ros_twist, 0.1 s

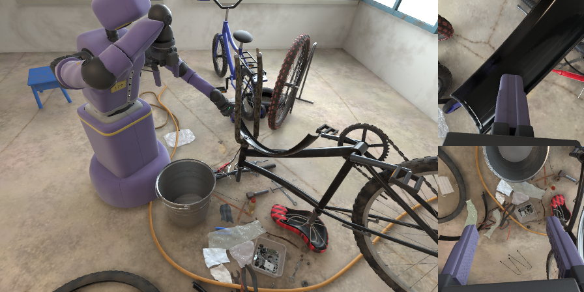R 377 19 780, 0 0 -100, 0 100 0, 68. L 371 460 371, 44 43 -79, 4 -89 -46, 0. Camera 941 -456 1158, -43 59 -68, 79 61 3

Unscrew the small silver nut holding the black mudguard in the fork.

right_twist: {linear: {x: -0.003, y: -0.004, z: 0.001}, angular: {x: 0.00, y: 0.00, z: 0.00}}
right_gripper: {position: 0.068}
left_twist: {linear: {x: 0.022, y: 0.049, z: -0.090}, angular: {x: 0.00, y: 0.00, z: 0.00}}
left_gripper: {position: 0.000}
